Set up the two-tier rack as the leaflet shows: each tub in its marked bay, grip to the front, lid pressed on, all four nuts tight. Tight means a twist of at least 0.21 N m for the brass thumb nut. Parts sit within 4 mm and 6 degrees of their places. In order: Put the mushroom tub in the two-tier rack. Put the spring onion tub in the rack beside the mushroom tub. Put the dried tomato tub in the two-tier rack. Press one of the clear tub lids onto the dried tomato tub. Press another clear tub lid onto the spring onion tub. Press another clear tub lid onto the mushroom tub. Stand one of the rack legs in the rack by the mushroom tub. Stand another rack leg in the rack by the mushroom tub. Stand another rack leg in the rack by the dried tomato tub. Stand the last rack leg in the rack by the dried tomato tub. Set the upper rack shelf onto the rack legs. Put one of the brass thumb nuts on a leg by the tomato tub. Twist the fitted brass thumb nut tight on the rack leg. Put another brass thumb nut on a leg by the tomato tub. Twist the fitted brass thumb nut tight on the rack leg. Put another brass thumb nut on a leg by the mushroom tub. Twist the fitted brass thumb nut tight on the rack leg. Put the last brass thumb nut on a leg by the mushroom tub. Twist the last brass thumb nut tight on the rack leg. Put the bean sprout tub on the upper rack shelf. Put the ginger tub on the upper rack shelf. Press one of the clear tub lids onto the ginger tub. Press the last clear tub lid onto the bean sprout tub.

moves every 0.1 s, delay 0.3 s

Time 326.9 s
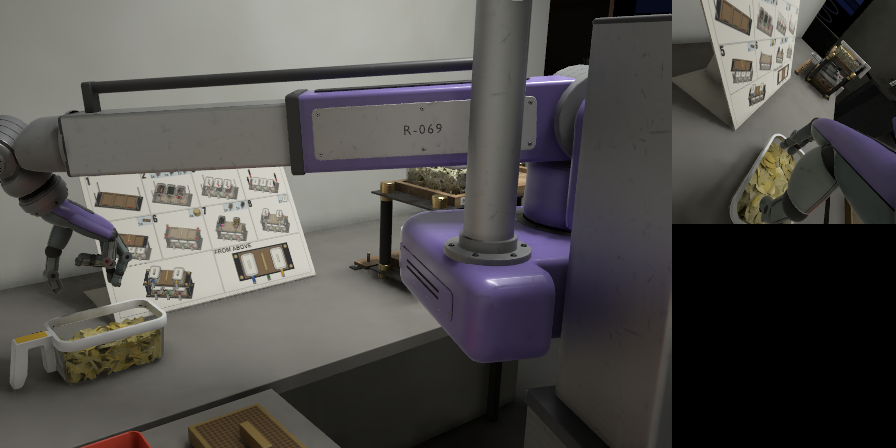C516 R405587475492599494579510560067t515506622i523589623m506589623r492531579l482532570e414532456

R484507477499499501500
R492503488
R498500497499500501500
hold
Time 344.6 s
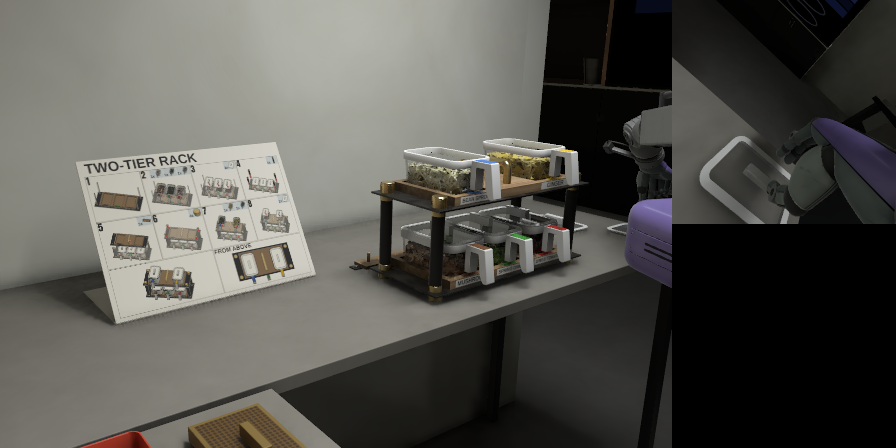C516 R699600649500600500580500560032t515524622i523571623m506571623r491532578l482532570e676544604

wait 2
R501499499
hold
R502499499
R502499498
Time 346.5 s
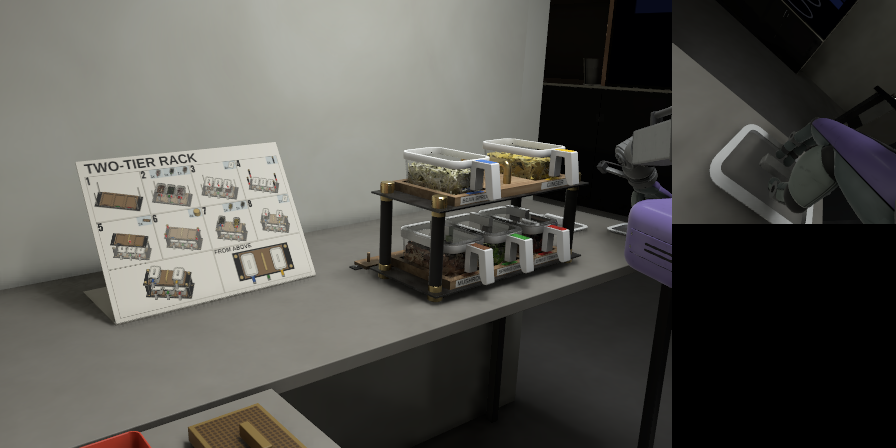C516 R698612649500600500582500557023t515529622i523569623m506566623r491532578l482532570e674556606

Rt500504500i500497500m500495500
Rt500504500i500497500m500494500
Rt500501500i500497500m500499500
Rt500499500i500497500
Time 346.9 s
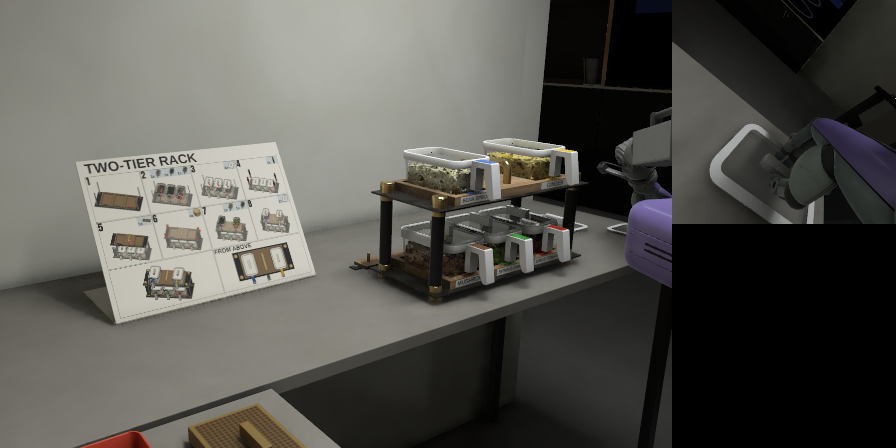C516 R698612649500600500582500557015t515533622i523565623m506561623r491532578l482532570e674556606

R501500499i500497500
Ri500497500
Ri500496499
Ri500496499
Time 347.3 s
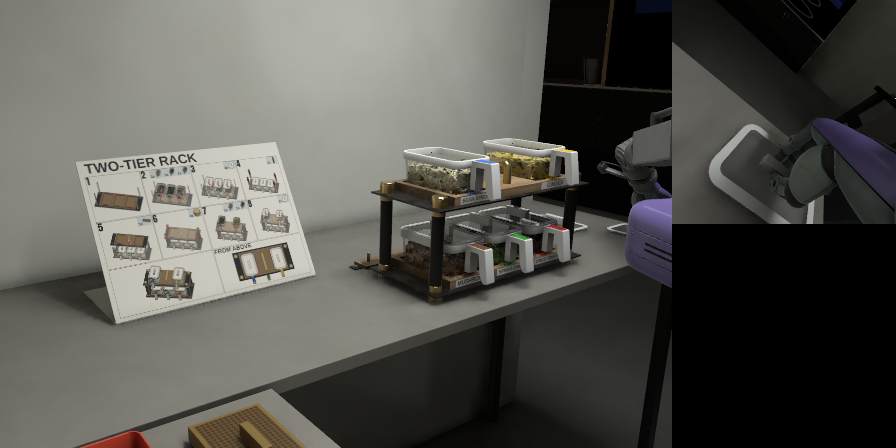C516 R698612649500600500582500557014t515533622i523562623m506560624r491532578l482532570e674556606

hold
Rt500506498i500501500m500496498r500499499
Rt501515495i499497499m500492497r500499496l501500497
Rt502522491i498493498m499489495l502499496
Ri498490497r500499496
Rt502519492m499489495r500499496l502500496
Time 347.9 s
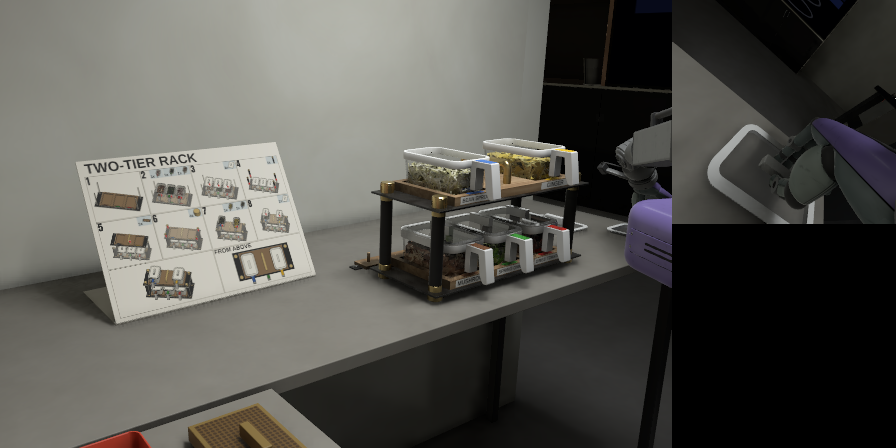C516 R698612649500600500582500557011t515533622i524560622m506559623r491532578l482532570e674556606

Rr500499496l502499496
R500493499r500499496
R500483499r500499496l501499496
R495473496
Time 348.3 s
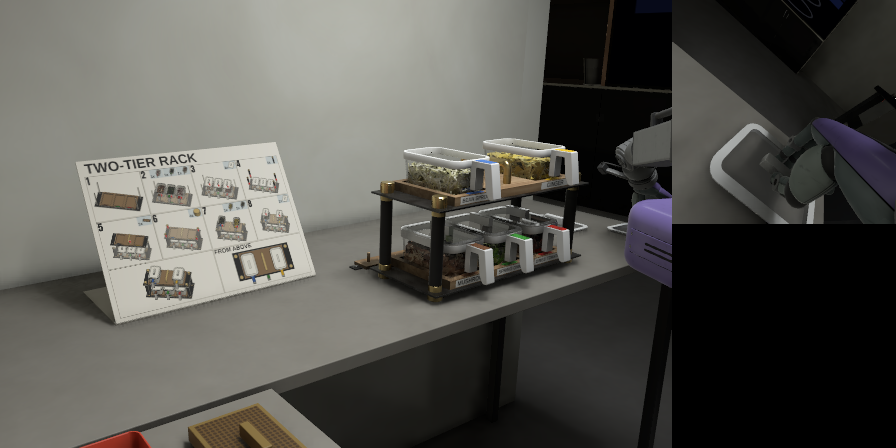C516 R698612649500600500582500557009t515535621i523559622m506559623r492530573l483531564e674556606

R484467489r500499496l500500497
R473463484r500499496l500500498
R467461480
R465460479r500500496l500501498
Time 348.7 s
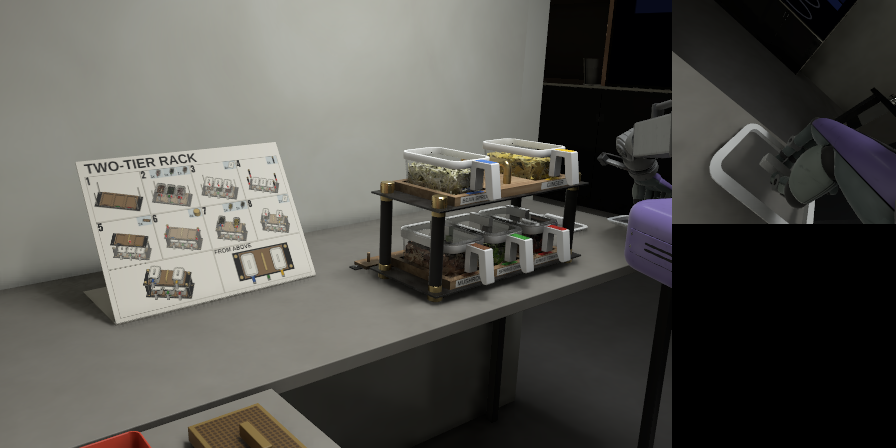C516 R695602647500600500582500557009t515535621i523559622m507559623r492529570l484530560e672547603

R464461479
R464462480
R465462480r500500497
R465461479
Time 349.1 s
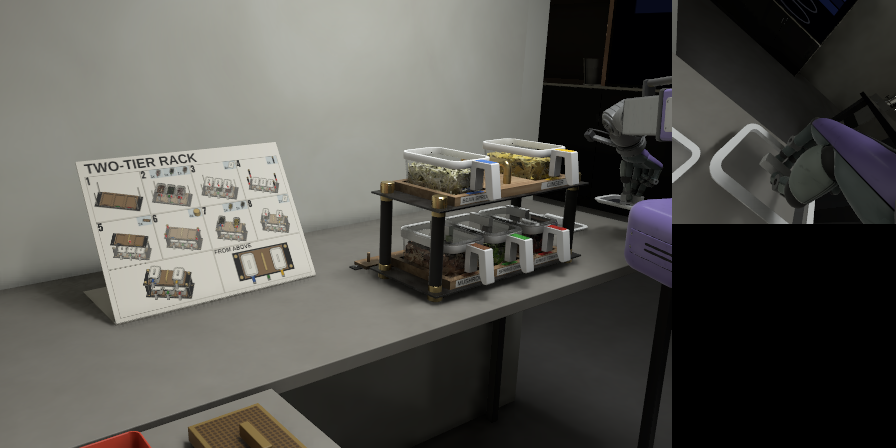C516 R681586639500600501582499557009t515535621i523559622m507559623r492529566l483531557e659534595

R465461479
R464461479
R465462479
R465462480
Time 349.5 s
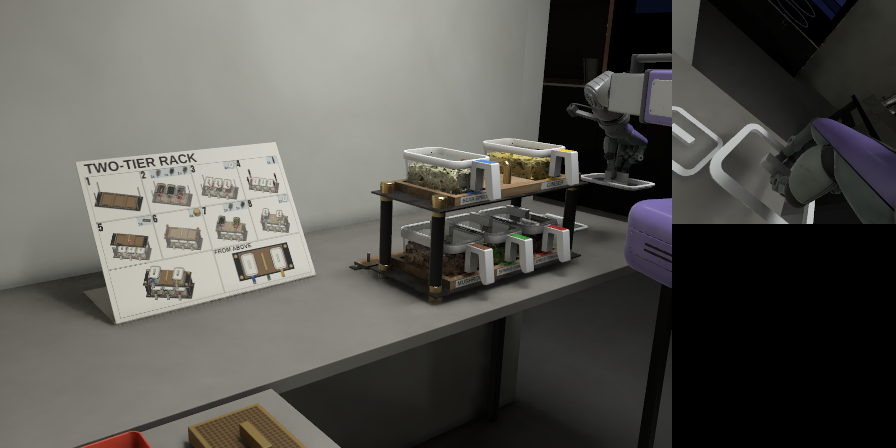C516 R666571631500600501582499557009t515535621i523559622m507559623r492529564l483531557e647521587

R465461480
R464461479
R464463479499499500500
R463465479
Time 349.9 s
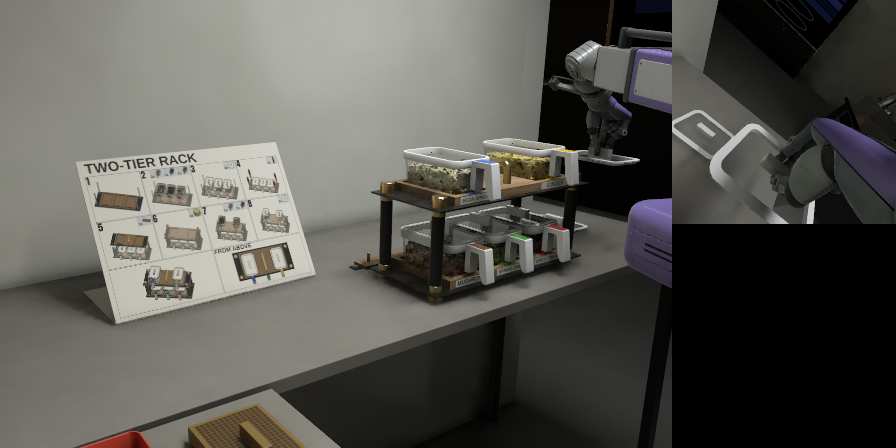C516 R651555623500600501582499557009t515535621i523559622m507559623r492529564l483531557e635507579

R461468477t501518493
R458478476
R454491474
R454502474
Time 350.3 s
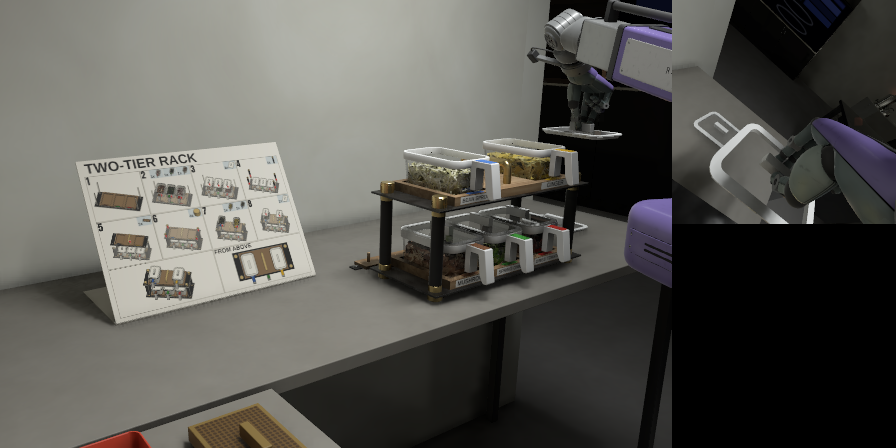C516 R635540614501600500582499558009t515535621i523559622m507559623r492529564l483531557e622496571

R455507474500500501500
R462507478
R471506483
R482503489
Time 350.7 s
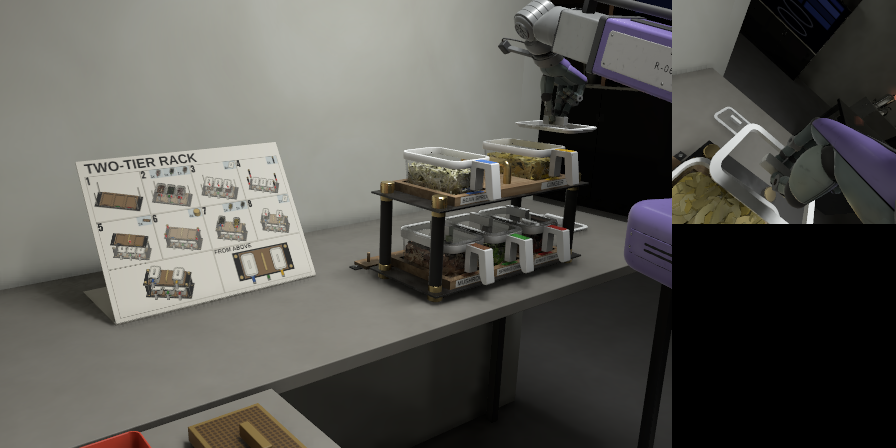C516 R616539604501600501582499558009t515535621i523559622m507559623r492529564l483531557e606495562

R492501495
hold
hold
hold
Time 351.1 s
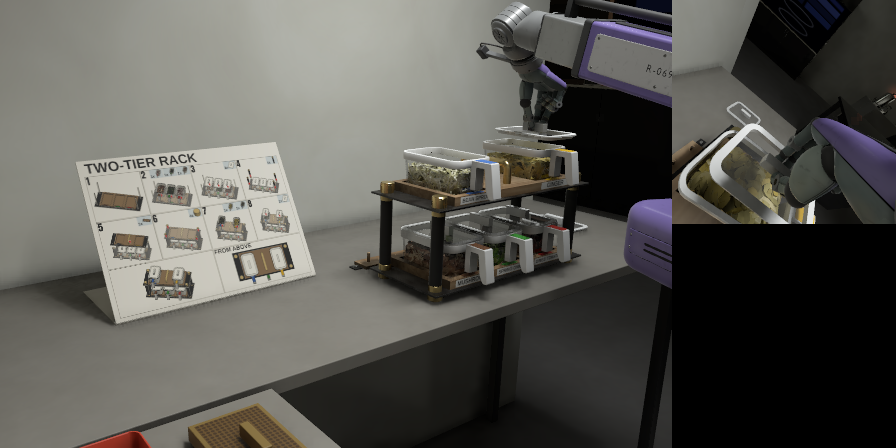C516 R607541599500600501582499558009t515535621i523559622m507559623r492529564l483531557e599496558

hold
R496504501500498496500
R492508503501496493500
R491509504501497493500
R494507503
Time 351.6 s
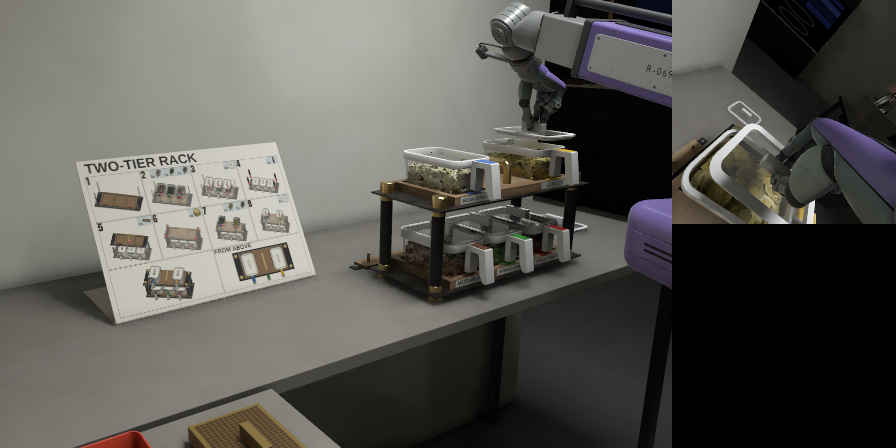C516 R606542599502600500581498559009t515535621i523559622m507559623r492529564l483531557e598497558

R495504502500500499500
R494501500
R496501500500499502500
R500502500500499505500
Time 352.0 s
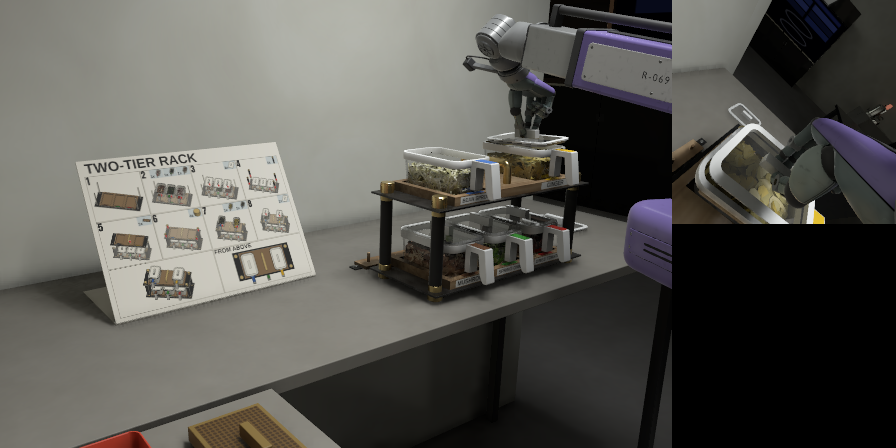C516 R603545601509600501579493561009t515535621i523559622m507559623r492529564l483531557e593501559

R504504500499500506500
R505504499499500506500
R503507499
R502508500
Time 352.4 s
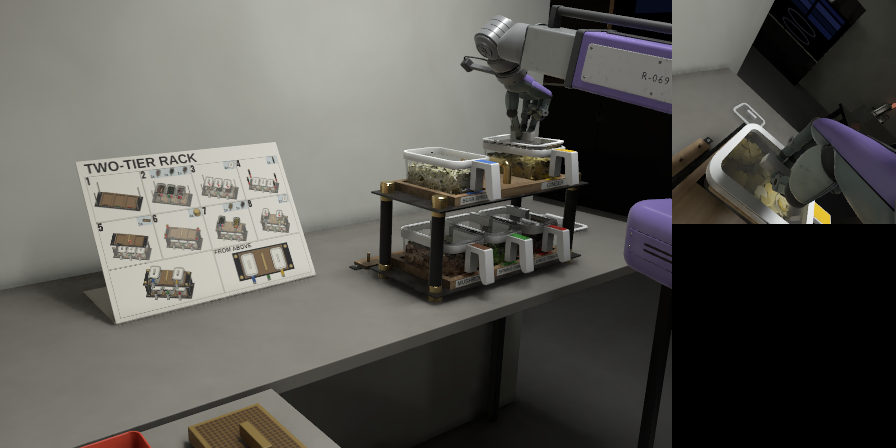C516 R602546601505600501579496561009t515535621i523559622m507559623r492529564l483531557e593501559

R502511500
R502513500
R501513500t502519492i499492498
hold
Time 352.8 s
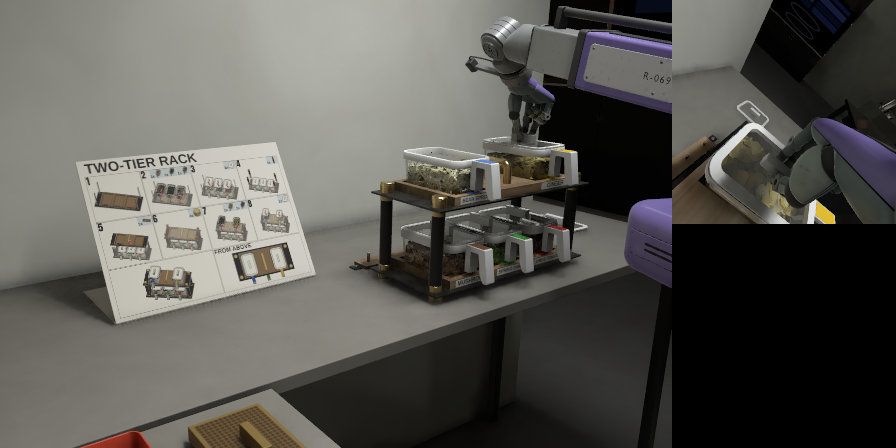C516 R602548601500600501579499561008t515535621i523559622m507558622r492529564l483531557e596502559

R502507500
R502501500
R502496500
R502493500
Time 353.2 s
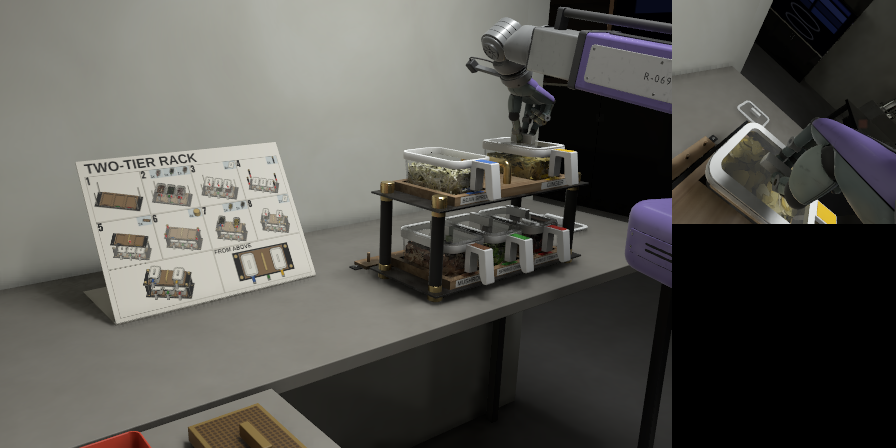C516 R602548601500600501579499561008t516535621i523559622m507558622r492529564l483531557e596502560

R502493499
R501495499
hold
hold
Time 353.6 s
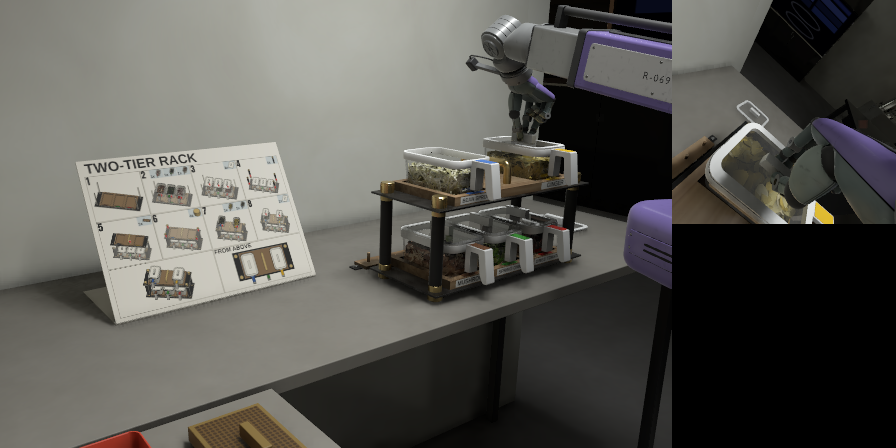C516 R603547601500600500579500561009t516535621i523559622m507559623r492529564l483531557e596501559

hold
R502501500500500499500t501510497i499496499m499494498r500500499
R502503500500500498500t500499500i500499500m500499500r500499500
R501502499500500498500i500501500m500501500r499500500
R501499499r500500499
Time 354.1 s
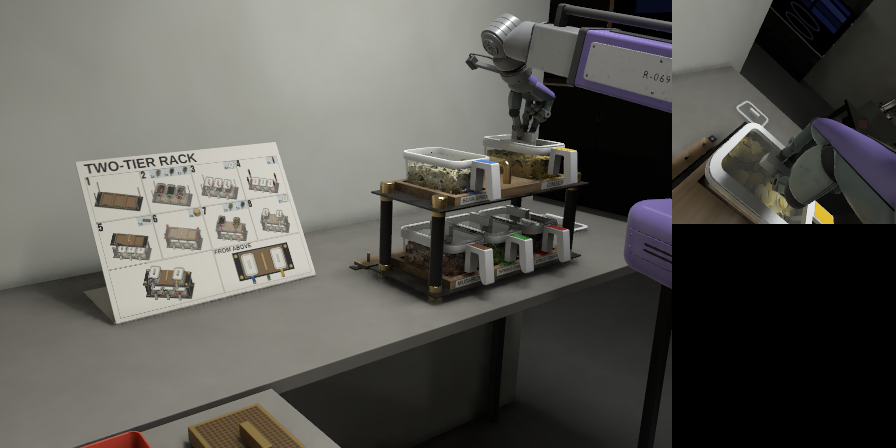C516 R603547601501600500579499561009t516535621i523560622m507559623r492529564l483531557e596501560

R501497499t500500499i500501500m500501499r500501500
R501494499t500501500i500499500m500499500
R502486499t500498500i500503500m500503500
R503478502t500494500i500509500m500508500r500500503l500499504
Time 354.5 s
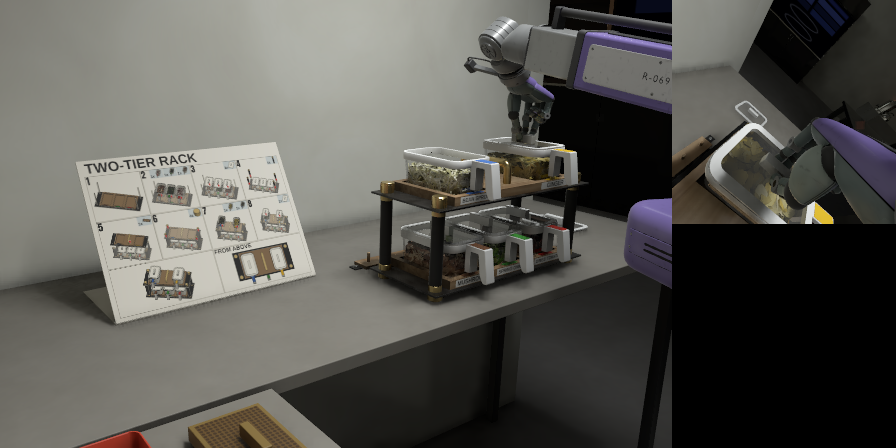C516 R603547601503600500579498561013t516533621i523561623m507560623r492528565l483531557e595502560

R511477515t500491500i500512500m500511499r499501507l500500504
R520481529500501500500i500508500m500508500r499501505l500500509
R526486540i500503499r500501503l500500505
R530490546500501500500r500501503l500500506
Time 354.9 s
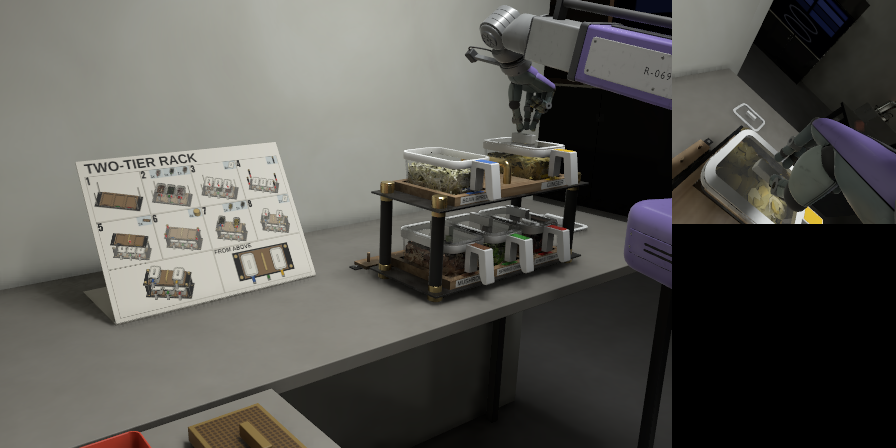C516 R604540603503600500579498561024t516528621i523569624m507567623r492529568l483531559e596496562

R531493547500501501500t499499501r500501503l500500505
R531494547
R531496547r500501503
R530503545501501500500r500501502l500501502
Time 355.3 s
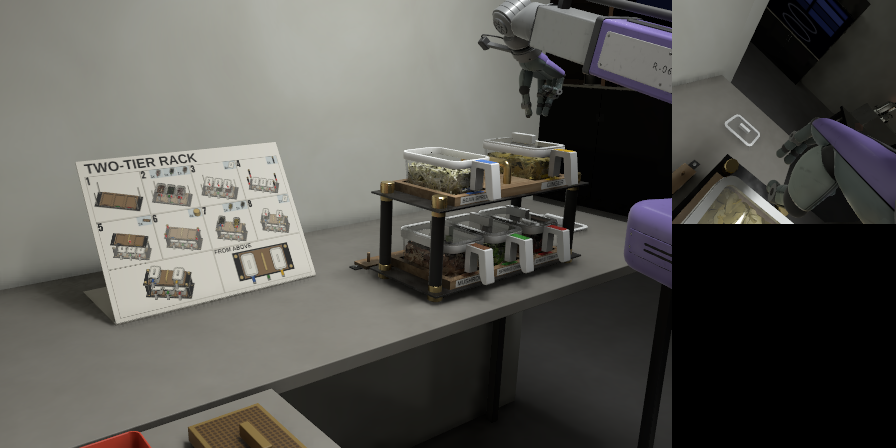C516 R616536621502600499580499560032t515524622i523571623m507571623r492530574l483531566e605491579

R526519539r500500502l500501502
R521536532501501500500
R518545526l500501502
R516548524501501500500
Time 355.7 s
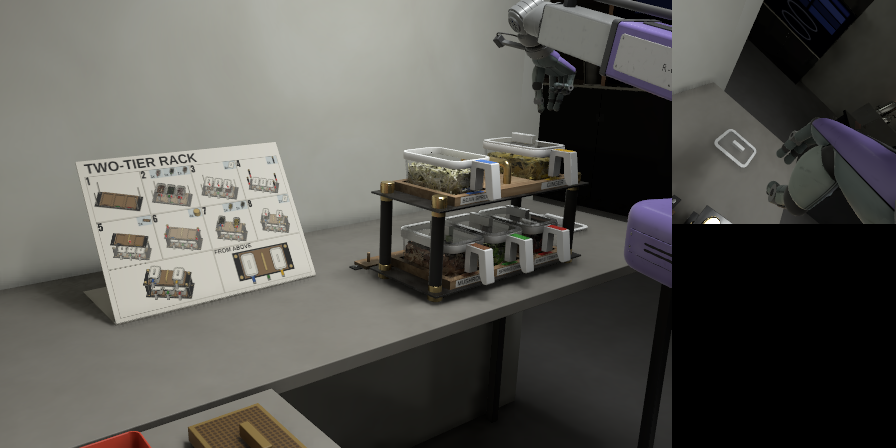C516 R628538640502600499581499559033t515524622i523571623m507571623r492532577l482531569e614492597

R516550522
R515551522501501501500
R515550522
R515549522
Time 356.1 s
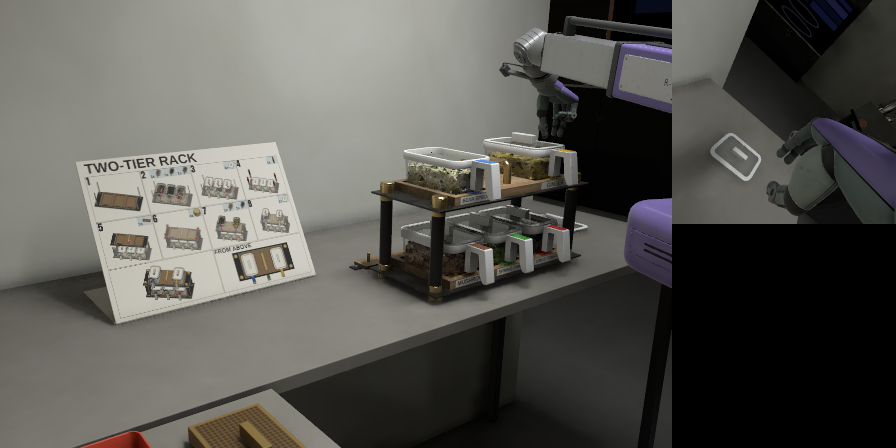C516 R635558651502600499581499558033t515524622i523571623m507571623r492531578l482532570e619509607

R515549521501501500500
R516550521
R515549521501501501500
R514547521
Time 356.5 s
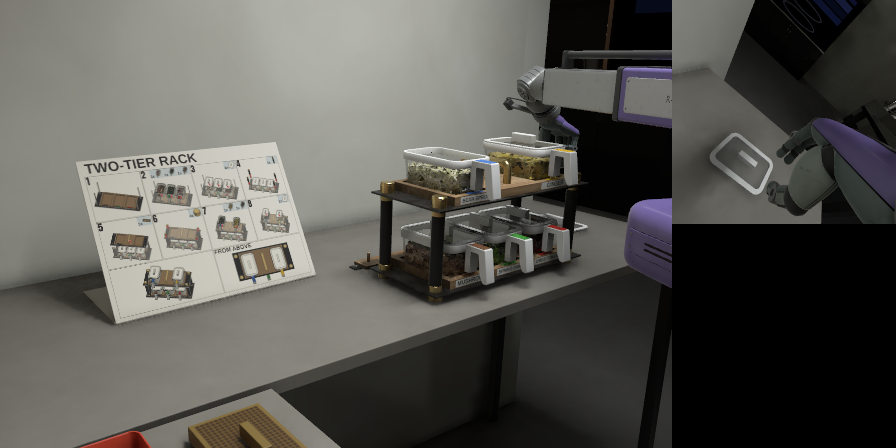C516 R641579660501600499582499557033t515524622i523571623m507571623r492531578l482532570e625527617

R513541518
R510532514
R506517507
R502506502
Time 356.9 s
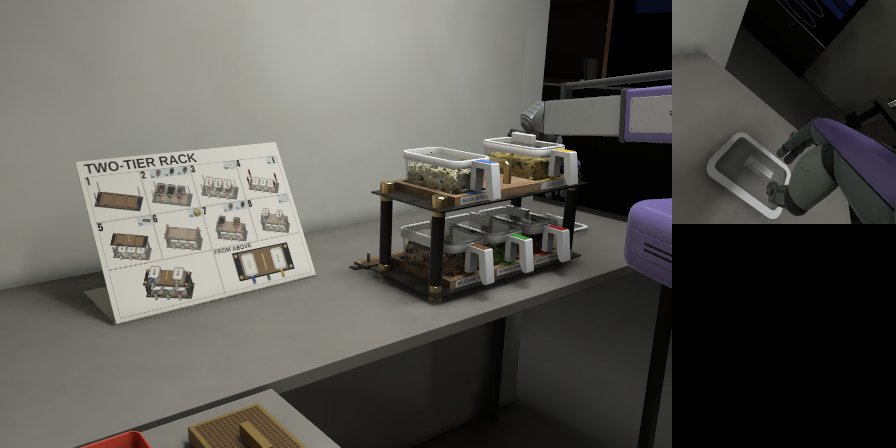C516 R647598669500600500583500556033t515524622i523571623m507571623r492531578l482532570e630544626

hold
hold
R501499499500501500500
hold
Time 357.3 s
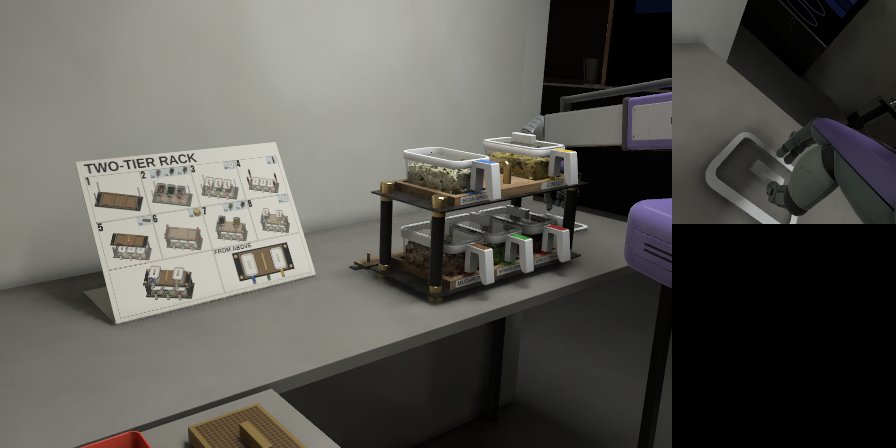C516 R648603671500600500583500556033t515524622i523571623m507571623r492531578l482532570e631549628

R502504500
R502510500
R502513500
R501514500t500503500m500498500
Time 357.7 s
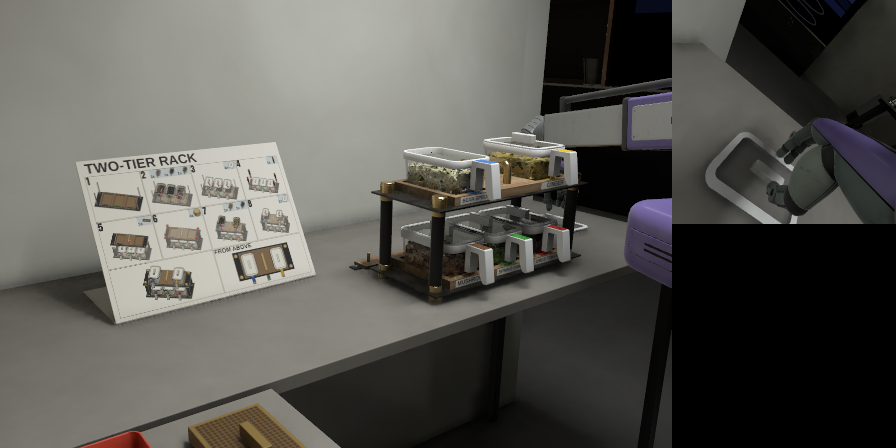C516 R648604671500600500583500556033t515524622i523571623m507571623r492531578l482532570e631549628

R501513500t500506500i500497501m500494500
R501511499
R501506499t500506500i500496500m500494500
Rt500505500i500494500m500494500
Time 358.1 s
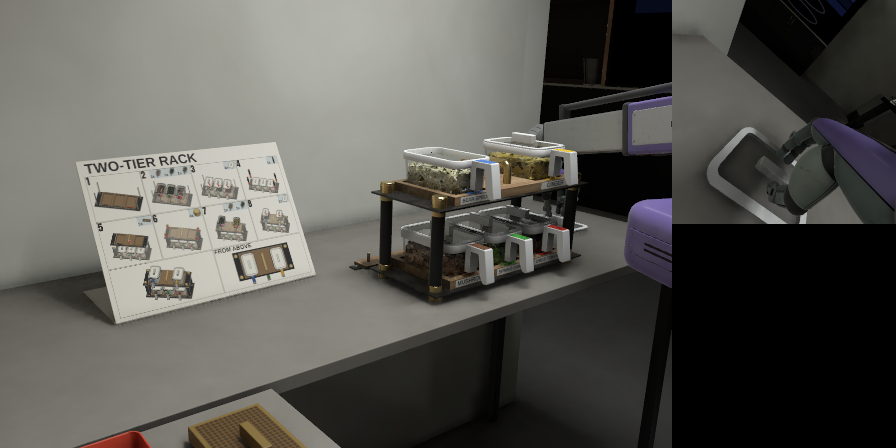C516 R648610672500600500583500556029t515526622i523571623m507569623r492531578l482532570e631555629

Rt500505500i501492499m500494500
Rt500505500i501493499m500494500
Rt500505500i500494499m500494500
Rt500500499i500496499m500499499
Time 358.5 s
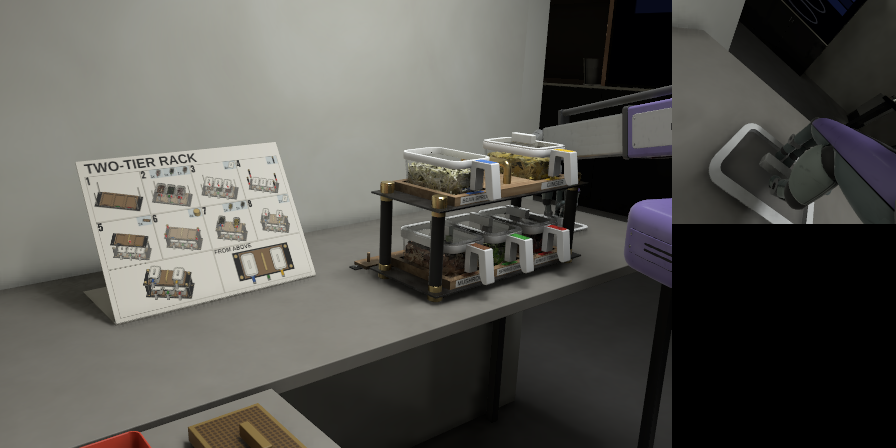C516 R649612672500600500583500556016t515532622i523565623m507562623r492531578l482532570e631556629

hold
Rt501509497i499500500m499494498r500500499
Rt502518494i499497500m499490497r500499496l501500497
Rt503524490i498493498m499487495l502499496
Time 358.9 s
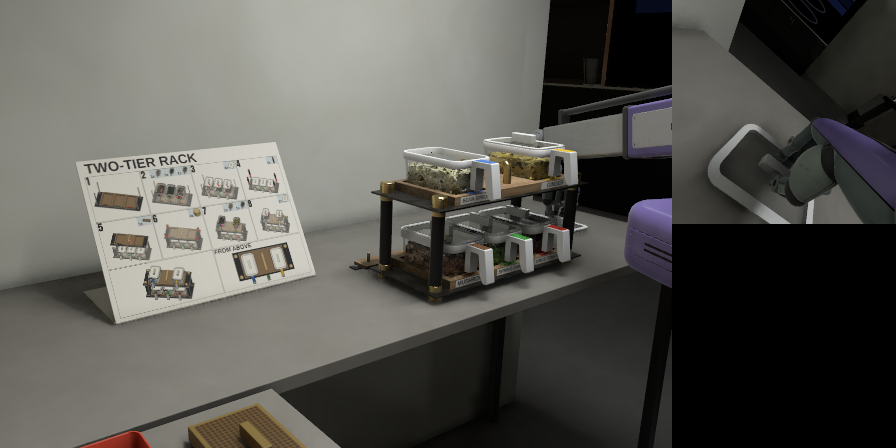C516 R649612672500600500583500556012t515532622i524559622m507560623r492531578l482532570e631556629

Rt502522491i498491497r500499496
Ri498490497m499486494r500499496l502499496
Rr500499496l501499496
Rr500499496
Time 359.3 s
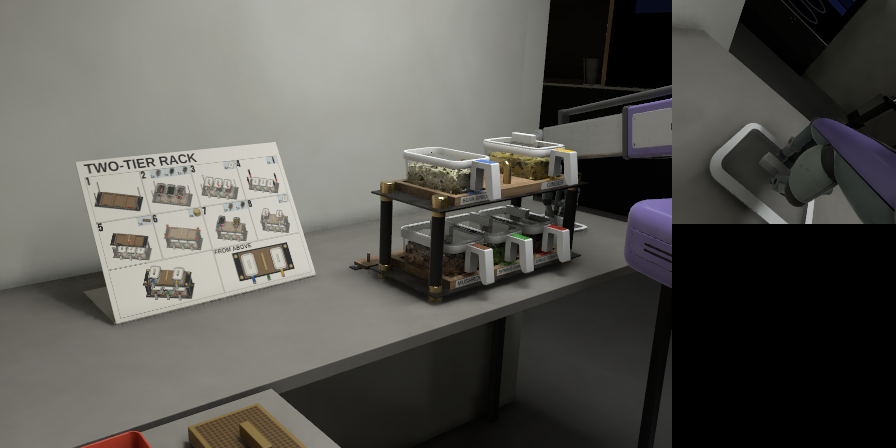C516 R649612672500600500583500556009t515536622i523560622m507559624r492530575l483531567e631556629

Ri499491498r500499496l501499496
Rr500499496l501500497
hold
Rr500499496l500501498
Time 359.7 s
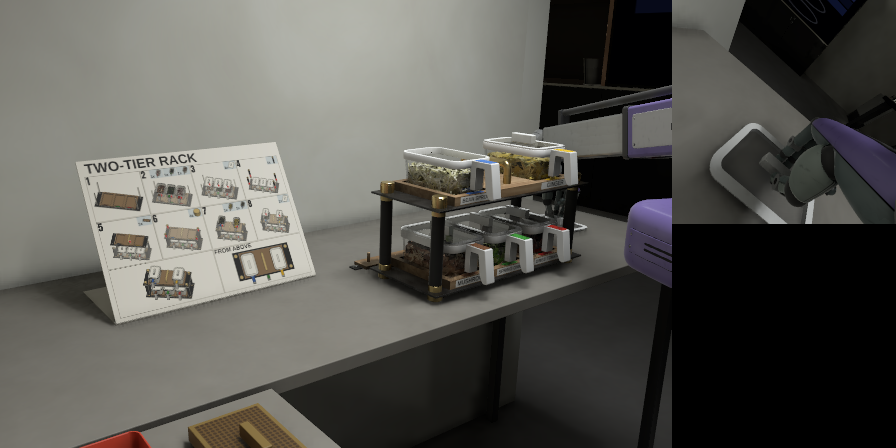C516 R649612672500600500583500556009t515535622i523560622m507558624r492529571l484530562e631556629

hold
R501493499r500500496l500501498
R501483499
R501470499
R501457499t501521491i499492498r499500497
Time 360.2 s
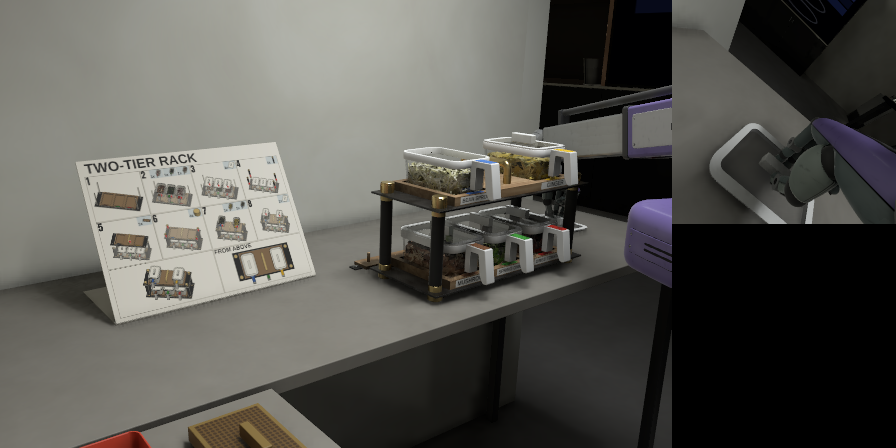C516 R649612672500600500583500556008t515535622i523559622m507558624r492528567l483530558e631556629

R500448500
R500444499
R500443499
R501443499
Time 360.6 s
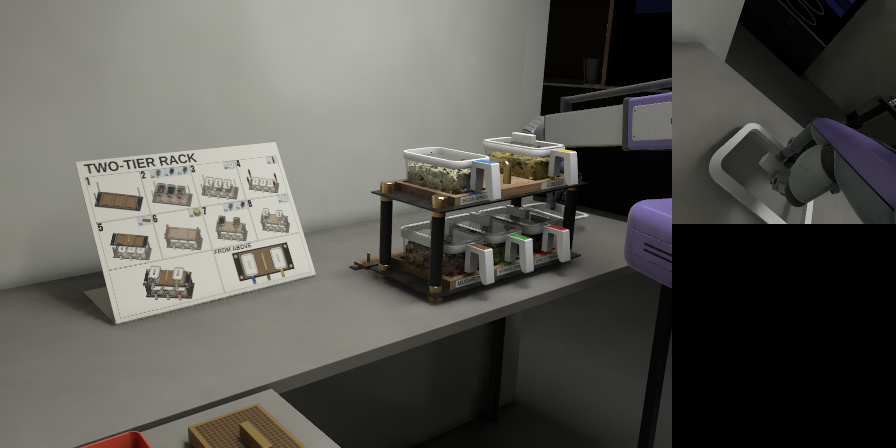C516 R649598671500600500583500556008t515535622i523559622m507558624r492528565l483531557e631542628

R501443500
R501443500
R500443499
R500443498
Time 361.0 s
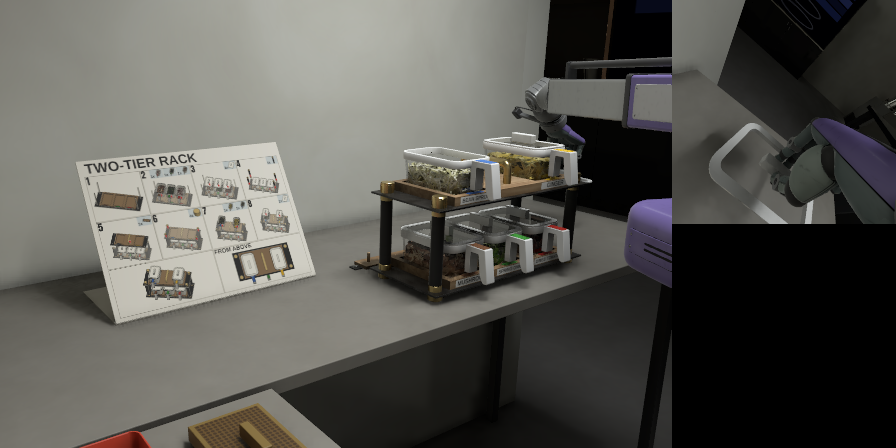C516 R649574671500600500583500556008t515535622i523559622m507558624r492528565l483531557e631521628

R497445494
R491448488
R482455478
R474467468
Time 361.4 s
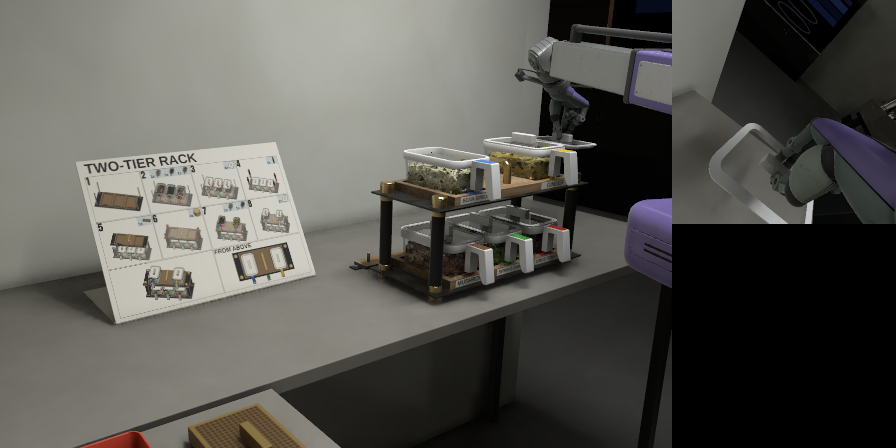C516 R648551671500600500583500556008t515535622i523559622m507558624r492528565l483531557e631501627

R469480460
R466490457
R465497456
R465499456
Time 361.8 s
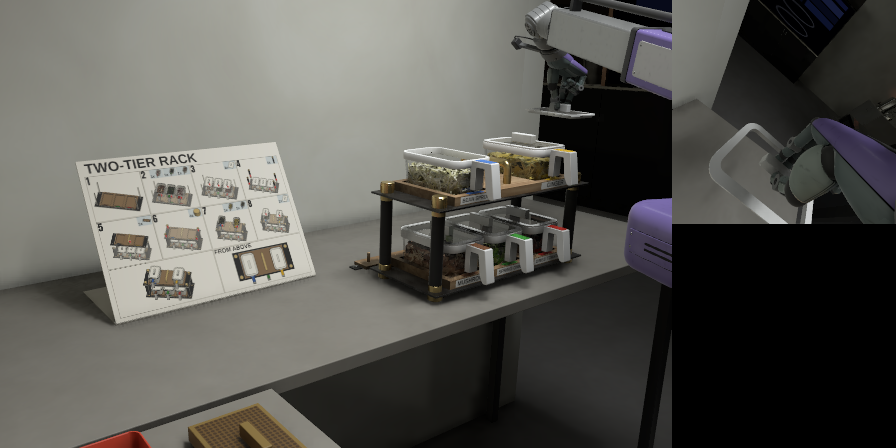C516 R641536663500600500583500556008t515535622i523559622m507558624r492528565l483531557e625490620

R465500457
R465500456
R465500456
R464500456
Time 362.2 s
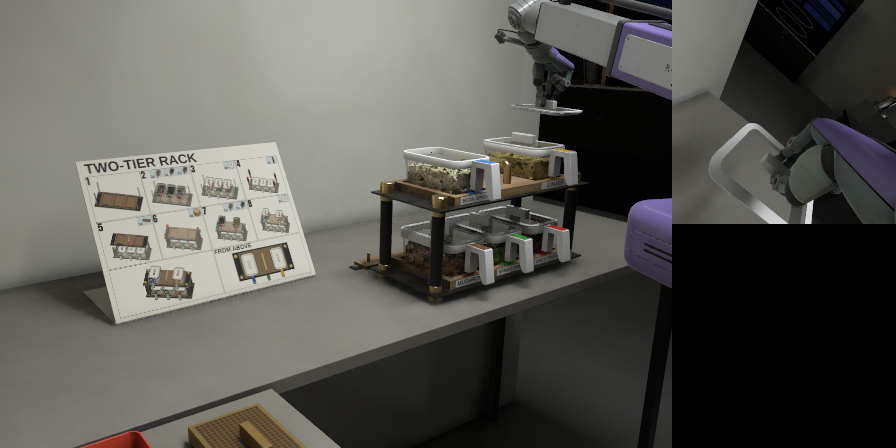C516 R625533643501600501583499556008t515535622i523559622m507558624r492528565l483531557e609489599

R465501456
R465501456
R465502456
R464503456t500521492i499493498m498486493r500501498
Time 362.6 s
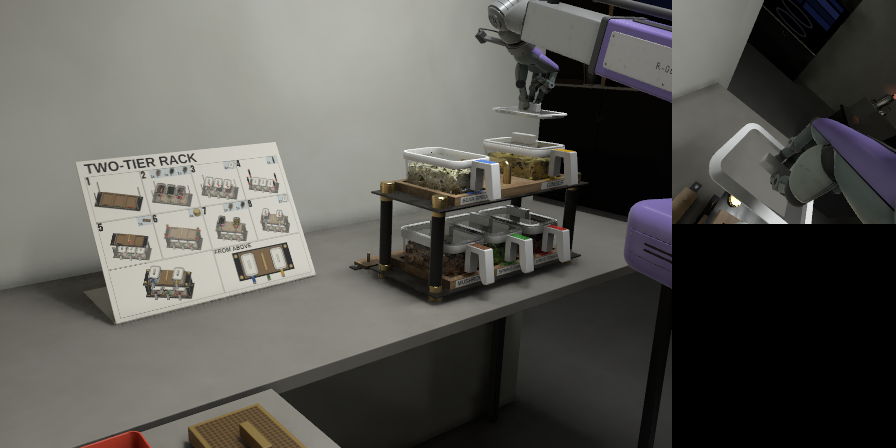C516 R609533626501600501583499556008t515535622i523559622m507558624r492528565l483531557e597489582

R465504456
R465505457
R466506457
R465506457499499500500
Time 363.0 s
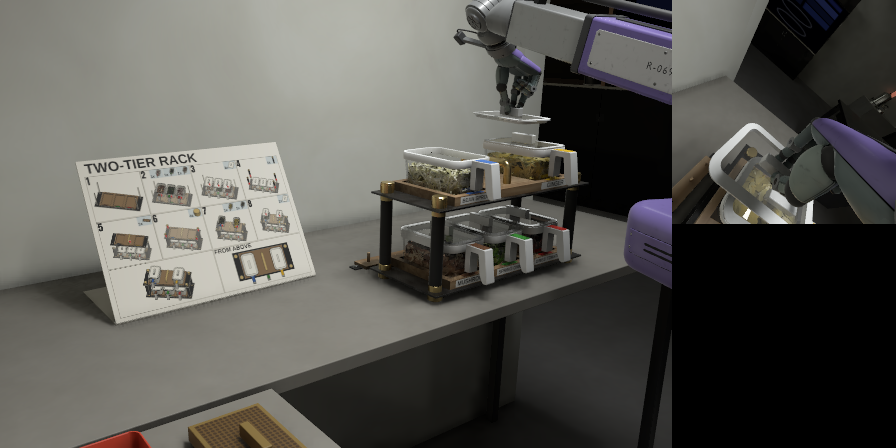C516 R594535608501600501583499556009t515535622i524559622m506558624r492529564l483531557e585490566

R465506457
R465507457
R465507457
R466507458
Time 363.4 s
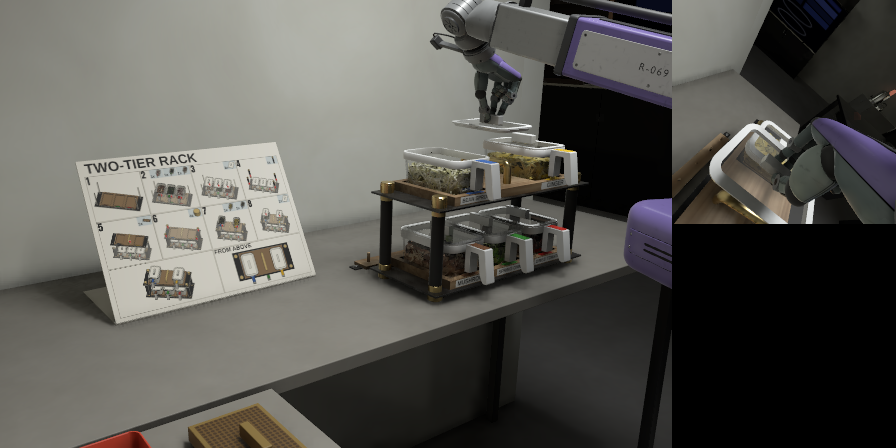C516 R579537590501600500583499556009t514535622i523559622m505558624r492529564l483531557e573493551

R469506462
R475504468
R483503479
R493501490
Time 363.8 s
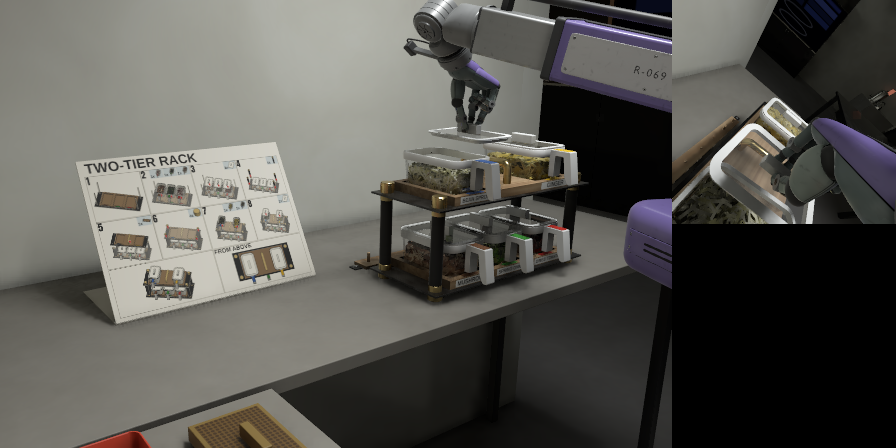C516 R564540573501600500583499556009t514535622i523559622m505558624r492529564l483531557e561495537

R499500498
hold
R501500500500500501500
hold
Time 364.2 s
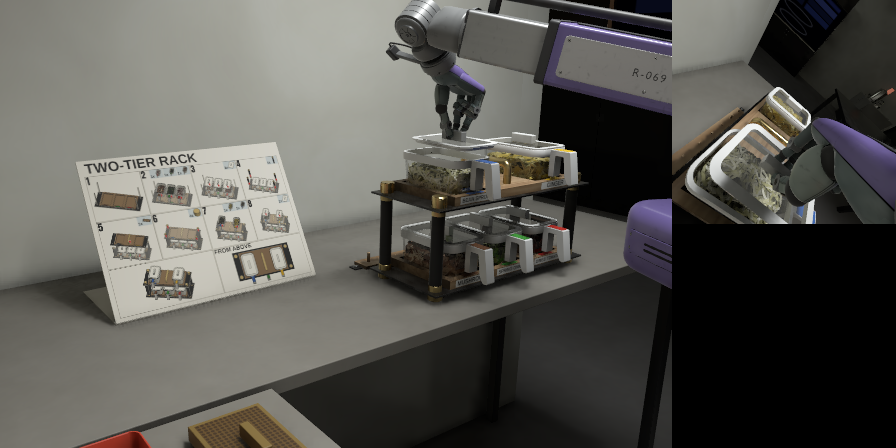C516 R558541565501600500583499556009t514535622i523559622m505558624r492529564l483531557e557496532

R501500500500500500500
R498503503499498497500
R496508505499496494500
R495509505500497495500
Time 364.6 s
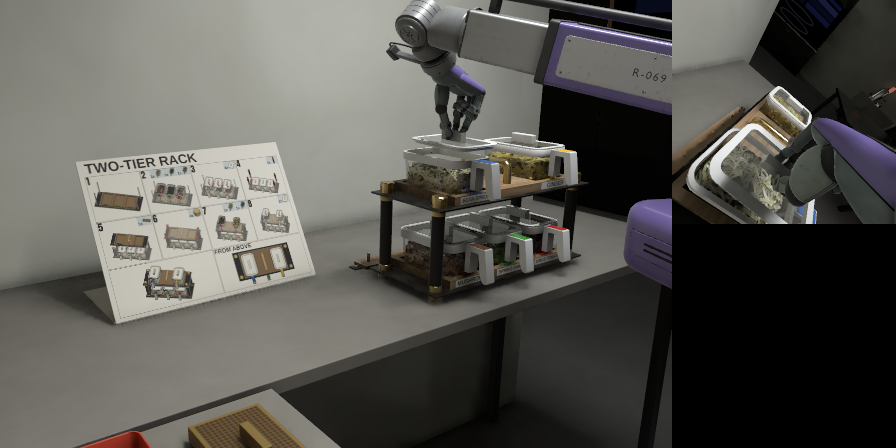C516 R558541565500600500583500556009t514535622i523559622m505558624r492529564l483531557e557496532

R496507503500499497500
R495503502
R494501501
R496501501500500502500
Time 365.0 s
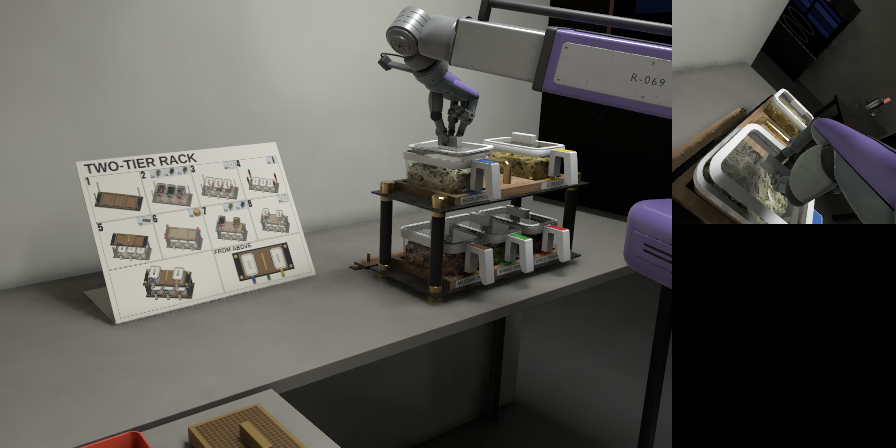C516 R556545567507600499580495559009t514535622i523559622m505558624r492529564l483531557e553500534

R500503500500500505500
R504504500500500506500
R504504500500500506500
R503506500
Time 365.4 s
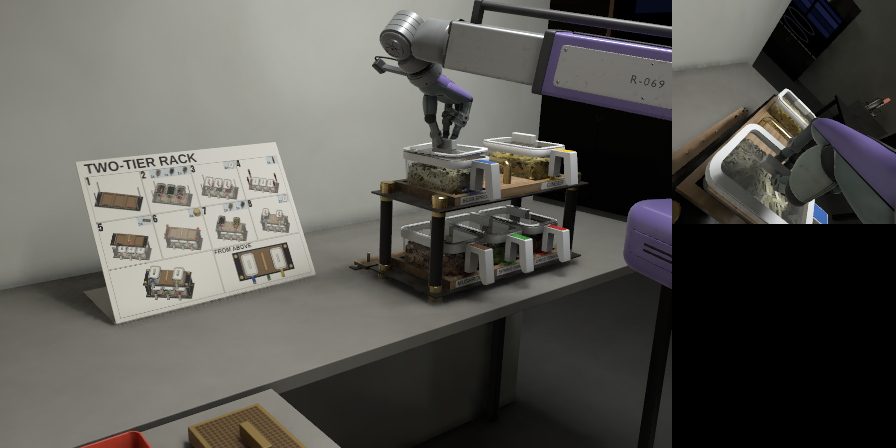C516 R554546568505600499580497559009t514535622i523559622m505558624r492529564l483531557e552500535

R502508500
R502511500
R501513500t503523490i499493498m500488494
R501513500
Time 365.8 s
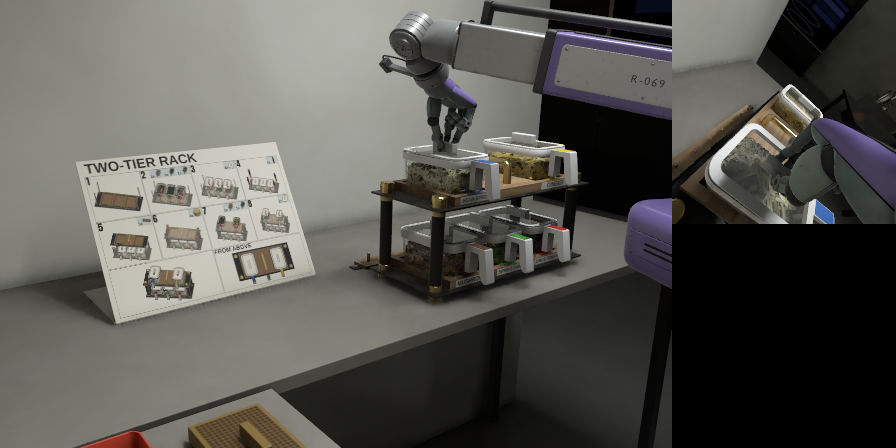C516 R555548568499600499581501559008t514535622i523559622m505558623r492529564l483531557e555501534

R501512500
R501507500
R501501500
R501497500
R501493500
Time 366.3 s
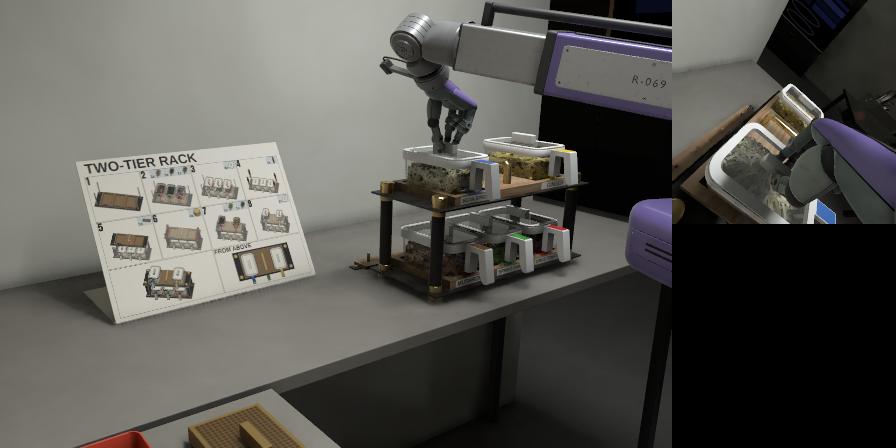C516 R555548568499600499580501559008t515535622i524559622m506558623r492529564l483531557e555501534

R502493500
hold
hold
hold
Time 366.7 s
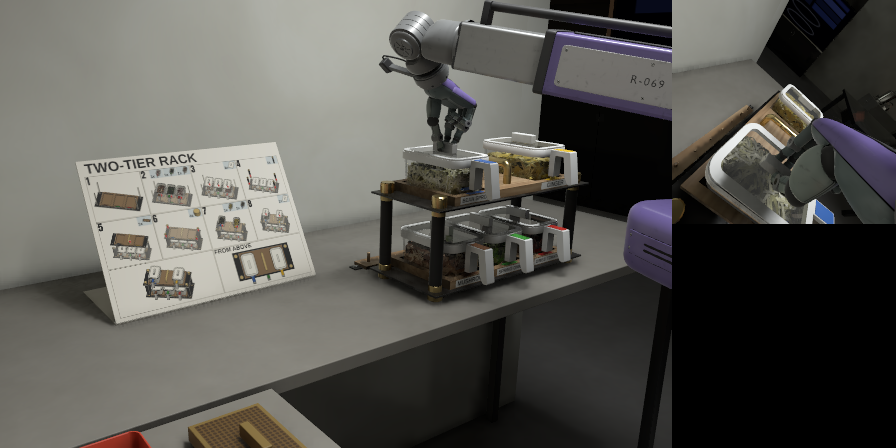C516 R555547568499600499580501559009t515535622i524560622m506559623r492529564l483531557e555500534

R501501499500499499500t501511496i499496499m500493497r500500499
R501503499t500499500i500499500m500499500r500501500l499500500
R501502499i500501500m500501500r499500500l499500500
Rr500500499l501500500
R501498499t500500499i500501500m500501499r500499500l501500500
